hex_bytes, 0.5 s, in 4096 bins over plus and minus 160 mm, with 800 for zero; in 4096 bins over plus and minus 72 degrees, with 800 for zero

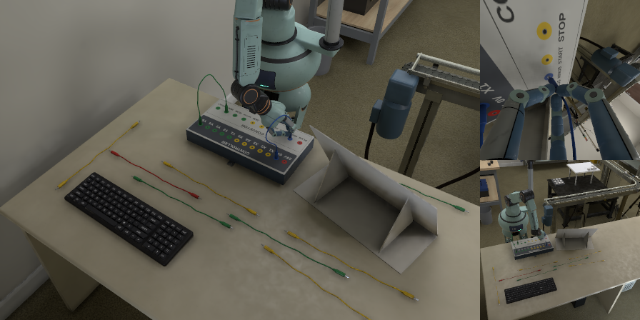R 170 1046 1171, 63 76 15, 70 -64 32, 7, tips 0 -18 147, 10 -3 142, -6 -3 140. Base. Camera 1147, 0 71 70, 100 0 0

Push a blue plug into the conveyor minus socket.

7F77BD84C7F880C80AEEC800800800800800800800800800800800800
